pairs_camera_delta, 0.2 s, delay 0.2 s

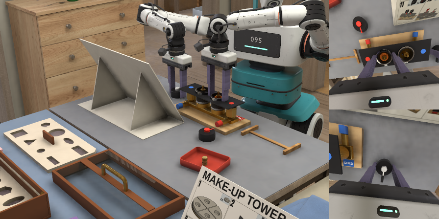R 53 -70 2041, 3 91 41, -63 -30 72, 55. L 191 -53 1792, 3 91 41, -63 -30 72, 59. Base. Camera 791, -3 -91 -41

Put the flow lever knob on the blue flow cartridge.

R: position x=+0 y=+0 z=+0 rotation rx=+0.0 ry=+0.0 rz=+0.0 grip=-6 | L: position x=+0 y=+1 z=+1 rotation rx=+0.0 ry=+0.0 rz=+0.0 grip=+15 | base forward=+0 left=+0 turn_left=+0.0
